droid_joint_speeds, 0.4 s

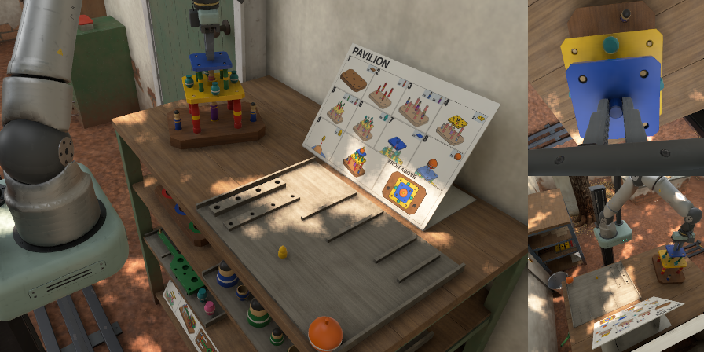R joints -50 34 -28 82 17 68 41, 532 299 1091, 0 0 -100, -36 -93 0, 15. Torso joints 573. Base. Camera -2 -743 1533, 46 67 -59, 83 -56 0

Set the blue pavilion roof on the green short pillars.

[0.01, 0.02, 0.01, 0.00, 0.01, -0.01, 0.00, 1.00, 0.000, 0.000, 0.000, 0.000]
